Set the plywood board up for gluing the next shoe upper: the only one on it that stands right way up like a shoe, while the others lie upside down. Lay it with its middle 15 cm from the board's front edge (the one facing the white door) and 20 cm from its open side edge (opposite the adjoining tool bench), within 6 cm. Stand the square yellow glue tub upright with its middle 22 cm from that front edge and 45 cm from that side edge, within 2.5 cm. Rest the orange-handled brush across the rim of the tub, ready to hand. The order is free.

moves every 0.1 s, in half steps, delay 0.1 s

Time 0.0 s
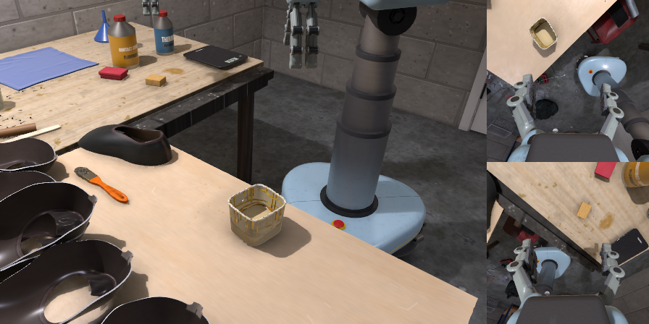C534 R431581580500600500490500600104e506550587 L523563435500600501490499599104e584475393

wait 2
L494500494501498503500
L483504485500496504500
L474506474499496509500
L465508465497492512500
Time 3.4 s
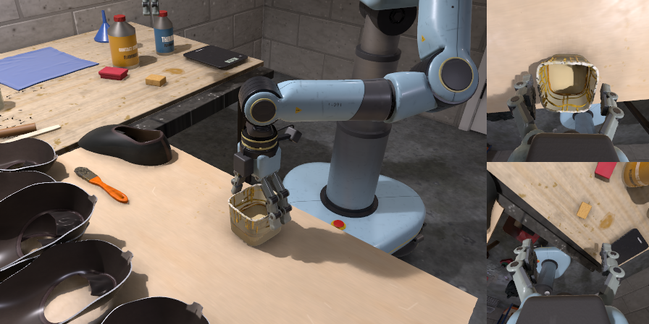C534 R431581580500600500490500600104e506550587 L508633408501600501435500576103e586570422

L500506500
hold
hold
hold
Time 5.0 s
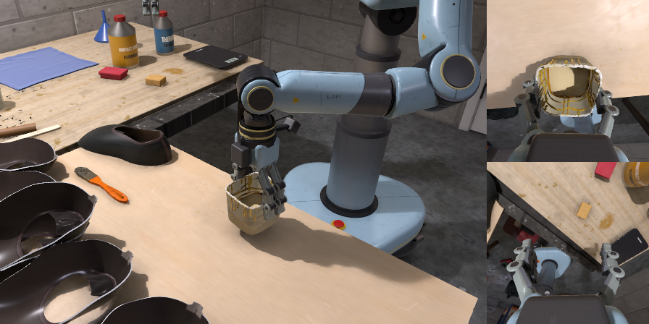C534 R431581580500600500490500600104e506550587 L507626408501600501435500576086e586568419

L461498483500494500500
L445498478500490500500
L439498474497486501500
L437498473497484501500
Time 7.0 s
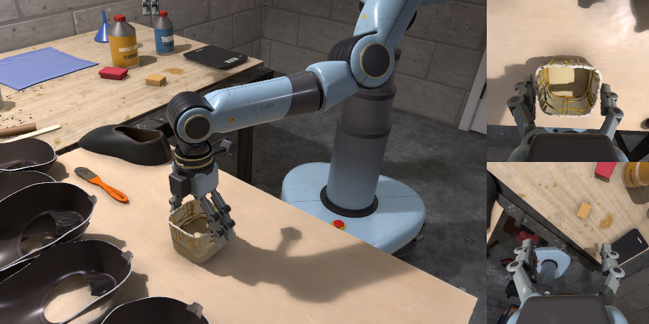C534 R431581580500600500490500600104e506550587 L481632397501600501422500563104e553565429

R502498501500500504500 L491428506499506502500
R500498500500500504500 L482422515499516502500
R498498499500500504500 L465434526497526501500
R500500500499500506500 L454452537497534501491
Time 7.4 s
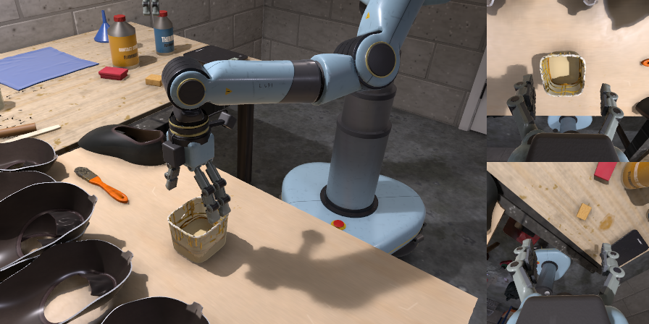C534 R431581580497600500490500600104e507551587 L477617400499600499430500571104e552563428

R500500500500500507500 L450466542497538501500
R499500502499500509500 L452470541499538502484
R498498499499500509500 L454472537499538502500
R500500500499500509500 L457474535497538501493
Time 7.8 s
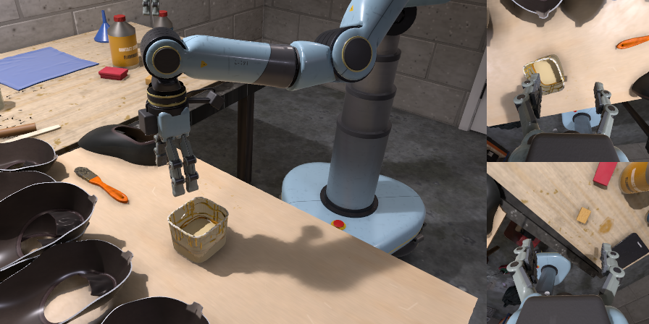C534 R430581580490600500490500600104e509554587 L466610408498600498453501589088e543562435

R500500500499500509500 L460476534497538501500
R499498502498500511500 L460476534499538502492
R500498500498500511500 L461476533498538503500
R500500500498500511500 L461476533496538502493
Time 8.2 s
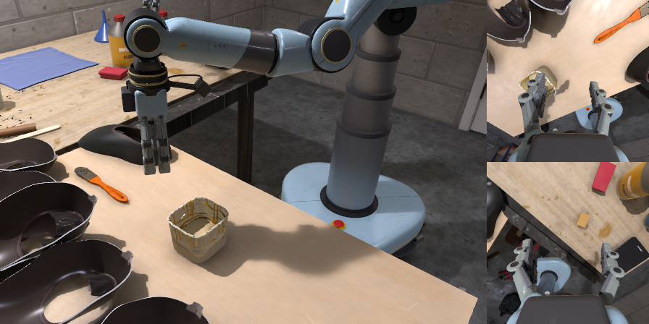C534 R430581580483599499490500600104e512558587 L457605416496600497481502598074e536559440

R500500500498500511500 L461476533496538502500
R499500502499500509500 L460474531498538503492
R500498500499500509500 L460476531498538503500
R498498499498500511500 L460476534497538501492
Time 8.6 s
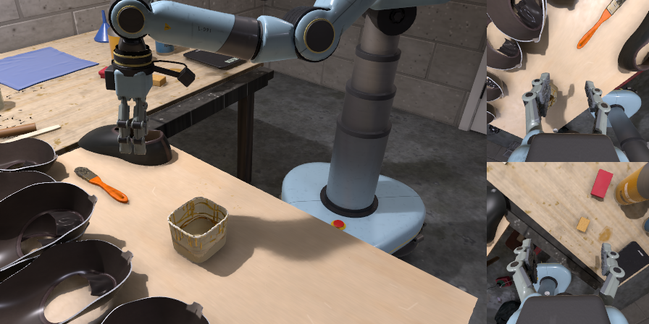C534 R430581580476597498490500600104e515561588 L448600423493600496510504599060e529555446

R498500499499500509500 L460474534497538501500
R500498500499500509500 L457474535498538503491
R500500500498500508500 L456474537498538503500
R500498500499500506500 L454472540496536502496
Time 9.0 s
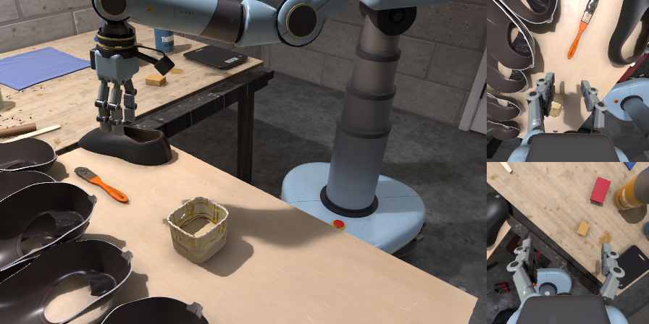C534 R430581580469595497490500600104e517563588 L439595430490599497539507592046e522549451

R499498502500500504500 L449468544496536502500
R500500500500500504500 L445466544496536502500
L449468541499528502500
R502500501501500503500 L459474536499518502500
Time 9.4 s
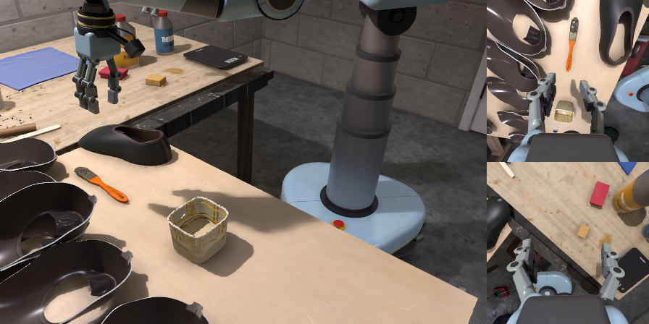C534 R430581580466594497491500600104e519564588 L428588440489599498560509579044e512536457

L477484519
hold
L500498500
hold
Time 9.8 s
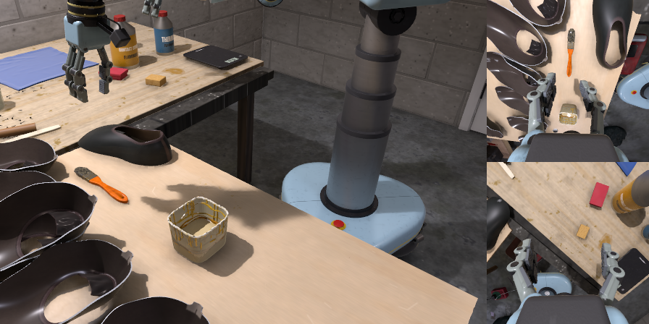C534 R430581580465594497490500600104e519565588 L425586442488599498563510577044e510531459

R500498500
hold
L501500498
R503496499
hold
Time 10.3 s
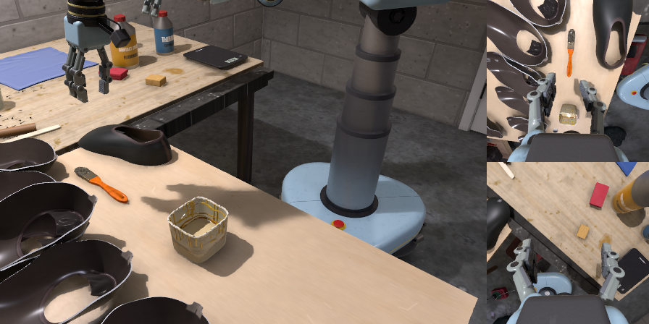C534 R430580580466594497491500600104e519565588 L425587442488599498563510577044e510531459

R500498500
hold
hold
R502502501 L502502501
R502512501e499512502 L502512501e498514499
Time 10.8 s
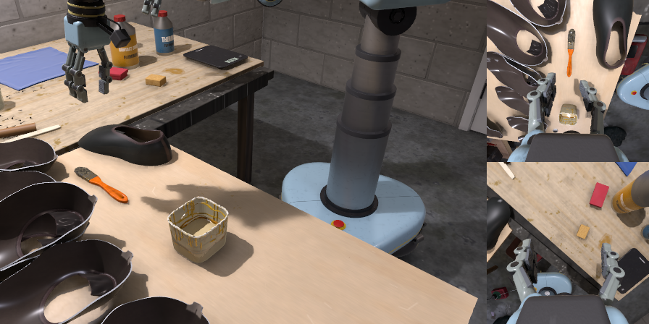C534 R429580580465594497491500600104e519565588 L425587442488599498563510577044e510531459

R502524501e497526501 L500524500e498530499
R500536500e497540501 L500536500e498548499
R500544500498500499500e497546501 L501544498e498554499
R501550498e500548500 L503550499501500498500e498556499
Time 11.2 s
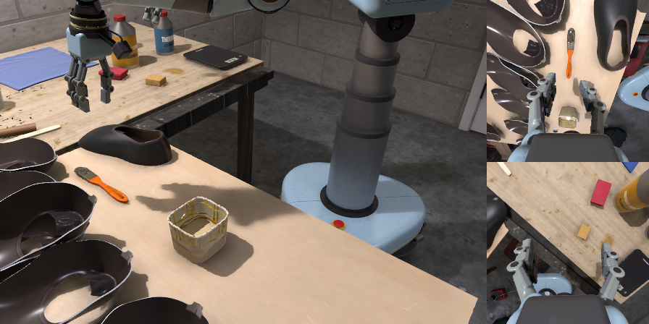C534 R430588580466594497490500600104e519572588 L425595442488599498563509577044e510541459

R502548501500500500500e498548499 L502548501e498556499
R502546501e498548499 L500546500e498560499
R500542500e497548498 L500544500e500560500
R500540500e497548498 L500542500e500560500
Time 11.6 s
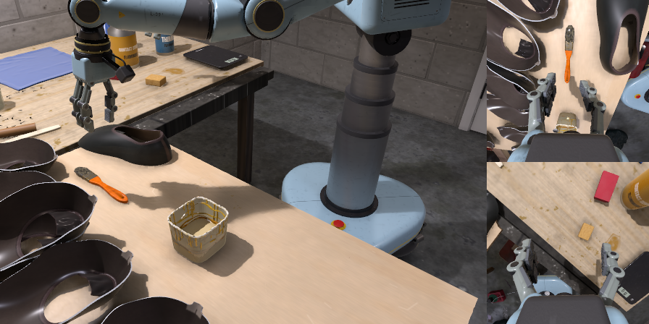C534 R430599580466594497491500600104e519583588 L425605442489599498563509577044e510553458

R500540500e496546500 L502542501e500560500
R502540501e496546500 L502538501e498558499
R502540501e496546500 L500538500e498558499
R502540501e496546500 L500540500e498558499
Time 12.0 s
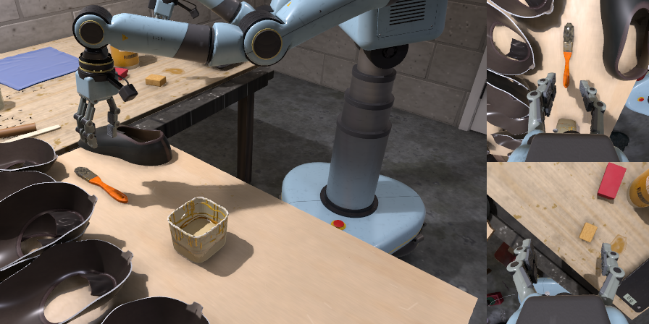C534 R430608580466594497490500600104e518594588 L425614442489599498563509577044e510566458

R500540500e496546500 L502542501e498558499
R500542500e497546498 L502542501e498556499
R500538500e496546500 L500538500e498554499
R500538500e494546499 L500538500e497556498
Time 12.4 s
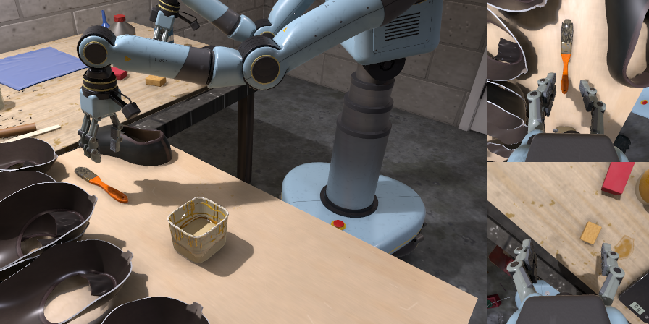C534 R430617580466594497490500600104e517604588 L425624442489599498563509577044e509579458

R500538500e494546499 L500536500e497558498
R502536501e494548499 L500536500e497558498
R502530501e491546499 L500530500e497556498
R500520500e489536498 L500520500e497546498
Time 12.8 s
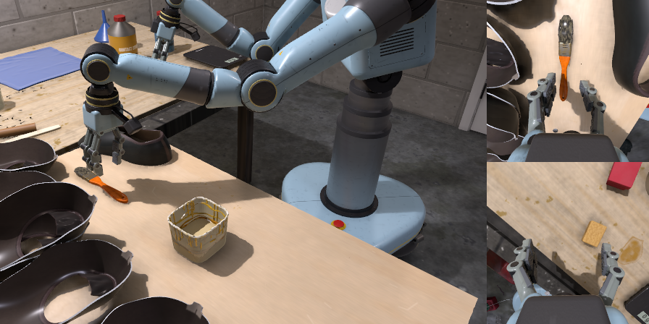C534 R430625580466594497490500600104e516615588 L425632442489599498563509577044e508591457

L500506500499500502500e498524499
L500496500
hold
R502502501500500500500
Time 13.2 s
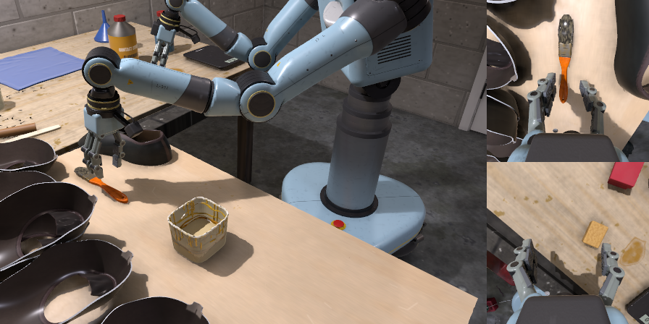C534 R430626580466594497490500600104e515617588 L425632442488599497563510577044e508594457

hold
L502500501500500500493
L498510496500502500500
L491526492502506501500
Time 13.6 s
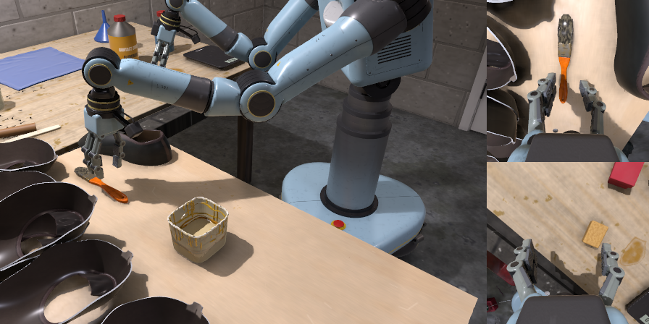C534 R430626580466594497490500600104e515617588 L424633442488599497564510577037e508594457

L488534493502506501500
R501500498 L491534495500504500500
L495528497
L497520498500500500471
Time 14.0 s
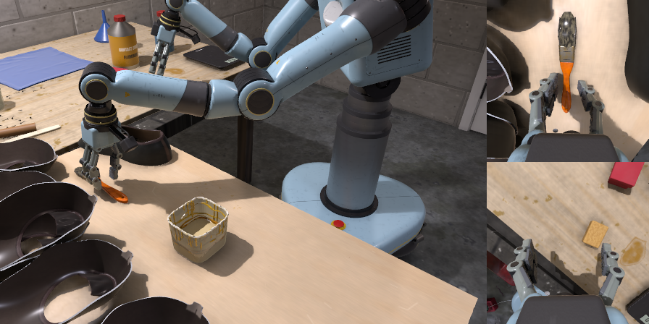C534 R430626580466594497490500600104e515617588 L422640441488599499566509575037e507593457

L498512499
hold
L502502501
hold
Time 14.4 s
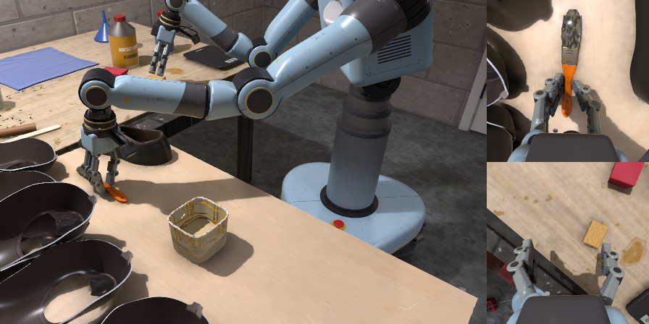C534 R430626580466594497490500600104e515617588 L422642441488599499566509575018e507592457

hold
hold
R500492500 L500494500
R500478500e502480501 L500478500499500502500e502478501
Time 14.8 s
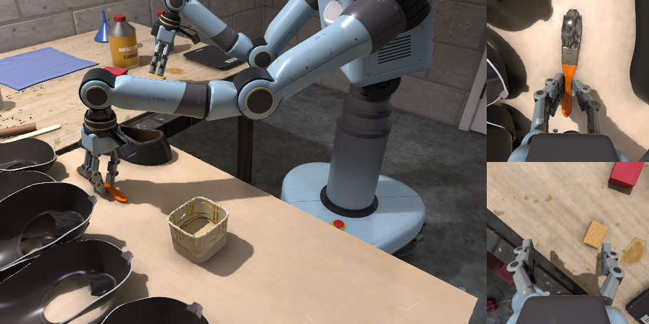C534 R430625580466594497490500600104e515617588 L422642441488599499566509575018e507592457

R500460500501500503500e504460500 L498458499e502450501
R502446501e504448500 L500444500e502434501
R502446501e500446500 L502444501e502436501
R500450500e502448501 L500450500e502440501
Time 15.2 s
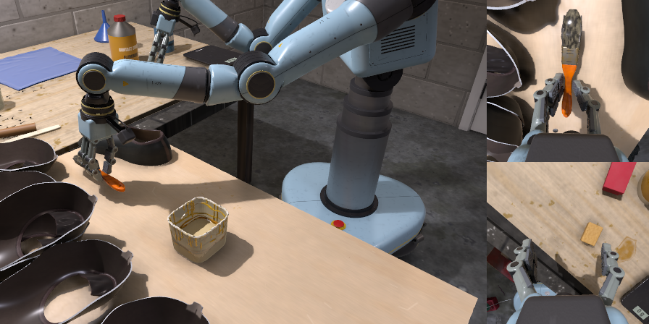C534 R429615580465594497490500600104e515606588 L422631441487599498566510575018e507580457

R502456501e502452501 L500456500e502440501
R503462499e506456501 L502462501e502442501
R501464498e506454501 L502462501e502440501
R501466498e506454501 L502466501e499436502
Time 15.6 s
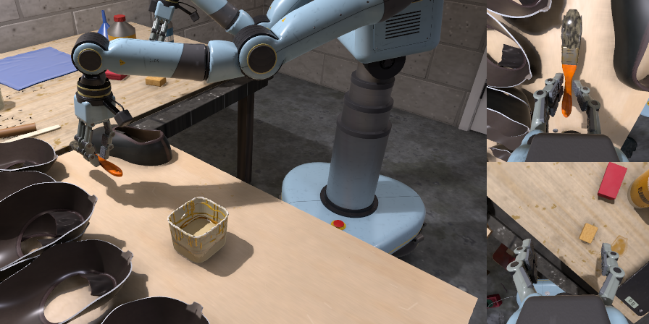C534 R429606580465594497490500600104e516596588 L422622441488599498566510575018e507567457

R502478501e511460502 L502478501e497434501
R502494501499500497500 Le497464501
L500500500500500500500
R500502500500500500500
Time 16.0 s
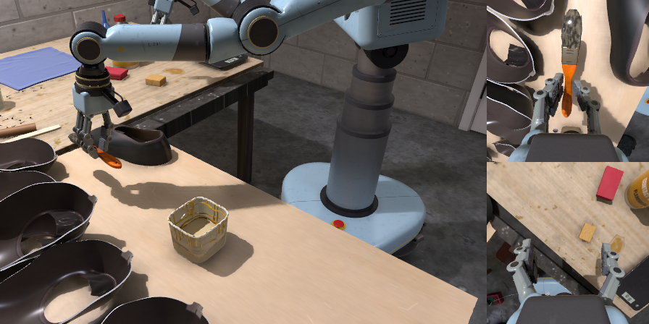C534 R430604580466594497490500600104e517590588 L422620441488599498566509575018e507558458

hold
hold
L521494485500498500500
L546492467500496500500
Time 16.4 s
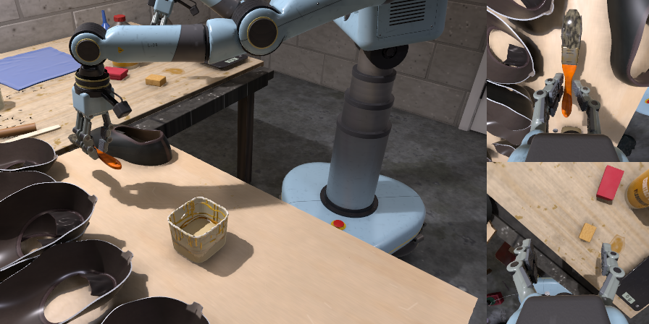C534 R429604580466594497490500600104e517591588 L423619440488599498565510575018e509561457

L566492454502494501500
L576490446501492498500
L582492440501490498500
L585494437501490498500
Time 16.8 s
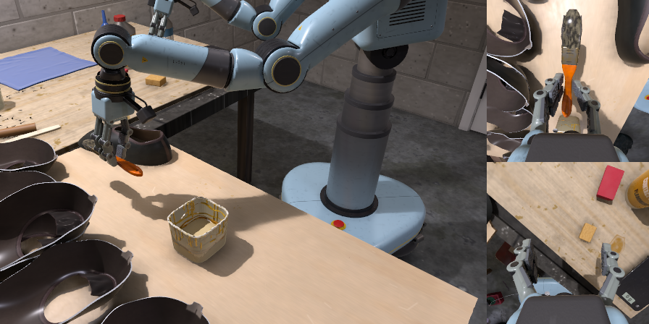C534 R429604580466594497490500600104e517591588 L438617429487599498561510579018e522578448

L588498437501488498500
L588500437501488498500
L586500436501488498500
L586498436502488497500
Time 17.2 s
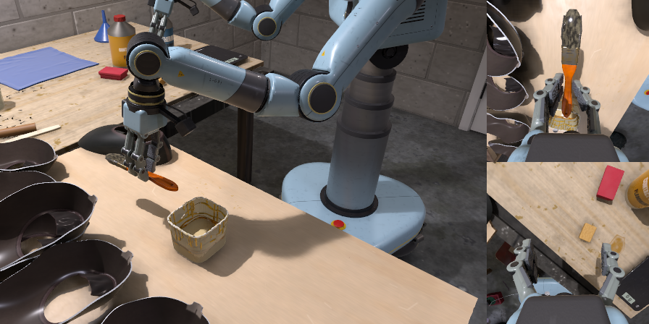C534 R429604580466594497490500600104e517591588 L457617415487599497554510584018e538586435

L583498438501490498500
L578500442501492498500
L571500450501494498500
L563500454501494498500
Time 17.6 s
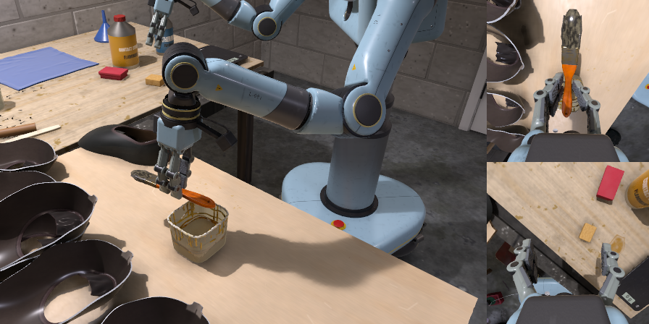C534 R429604580466594497490500600104e517591588 L473617403488599496549509587018e555585420

L556504459
L548508464
L536516473
L525520482
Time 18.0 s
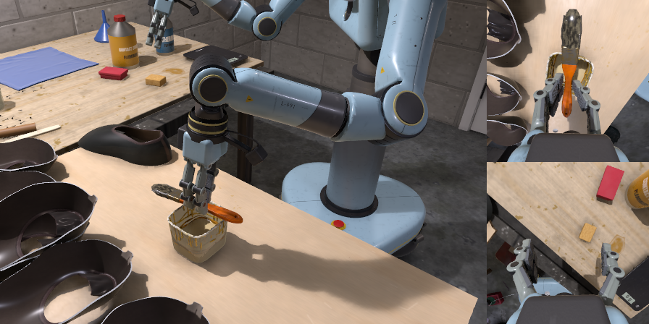C534 R429604580466594497490500600104e517591588 L484619395488599497547508588018e567581411

L512520491
L507518497498500499524
L503512499
hold
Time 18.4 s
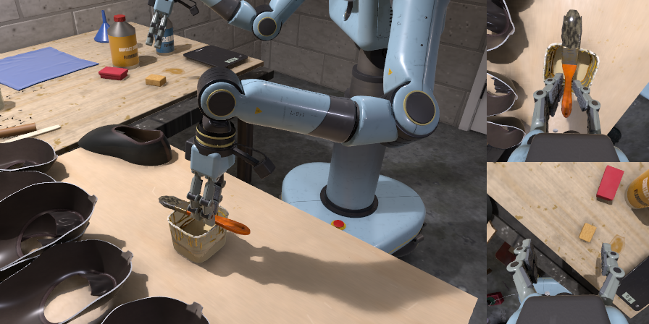C534 R429604580466594497490500600104e517591588 L485623394489599496547509588027e569581411

hold
hold
hold
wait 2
L499478502503500502500
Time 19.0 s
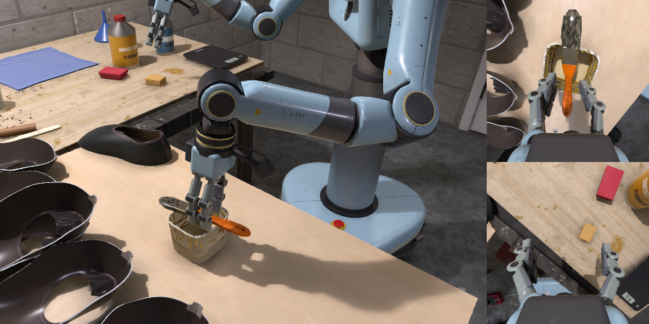C534 R429604580466594497490500600104e517591588 L485623394489599496547509588042e569581411

L495456509506500506500
L483446527507500507500
R502498501 L470450549509500505504
L457468570509500505500
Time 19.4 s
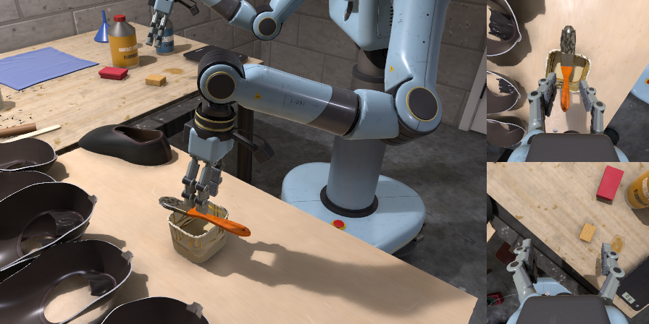C534 R430603580466594497491500600104e517591588 L482613400485599501547506588045e566579410

L449486583509498505510
L444496590509498505500
L444496590508500502513
L446496591506500501500
